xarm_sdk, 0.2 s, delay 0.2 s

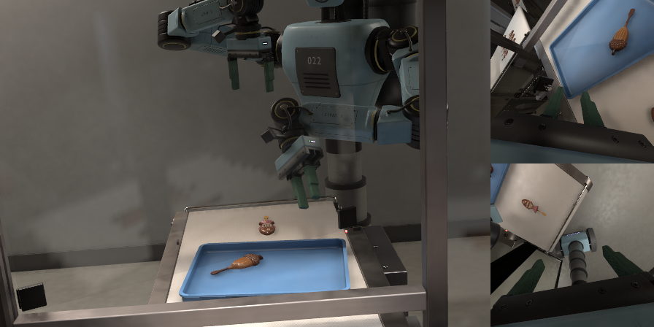R 325 -29 302, 0 0 -100, 0 -100 0, 110. L 496 284 106, 41 58 -71, 0 -77 -64, 34. Camera 1508 1161 547, -67 -70 -26, -71 70 -8
right.set_servo_cartesian([325.2, -29.3, 301.8, -180.0, 0.0, 0.0])
right.set_gripper_position(850)
left.set_servo_cartesian([495.7, 283.7, 106.0, -138.0, -18.2, -15.9])
left.set_gripper_position(263)

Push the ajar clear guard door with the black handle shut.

right.set_servo_cartesian([325.0, -28.8, 301.9, -180.0, 0.0, 0.0])
left.set_servo_cartesian([488.5, 339.5, 101.2, -138.0, -18.2, -16.0])
left.set_gripper_position(54)
